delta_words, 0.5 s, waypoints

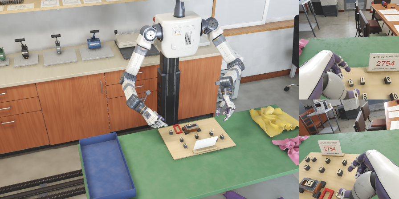R 79 1132 1476, 73 64 23, 30 0 -95, 27, tips 15 18 124, 15 76 125, 6 44 74, -10 40 66, -21 39 60. L 423 1114 1500, -46 83 -31, -56 0 83, 28, tips 15 -17 125, 15 -77 125, 6 -44 74, -10 -40 66, -22 -39 59. Base. Camera 1260, 0 55 84, 100 1 0

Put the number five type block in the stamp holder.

R right 0 open 1t499499500i500500500m500500500r500500500l500500500 L right 14 down 43 near 16 tipaway 0 close 13t500492500i501507499m500500500r500500500l500500500
